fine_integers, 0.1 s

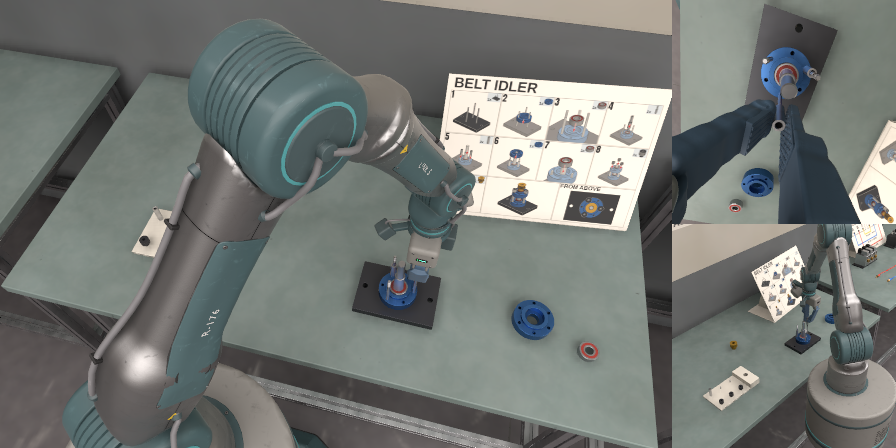R 442 -269 127, 0 1 -100, 100 0 0, 10. Base. Camera -24 -268 938, 53 18 -83, 27 -96 -3
44191,-26933,12674,-22164,-22206,-128,1038,0,0,0

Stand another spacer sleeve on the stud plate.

44217,-26948,9657,-22158,-22197,-131,591,-1,1,1
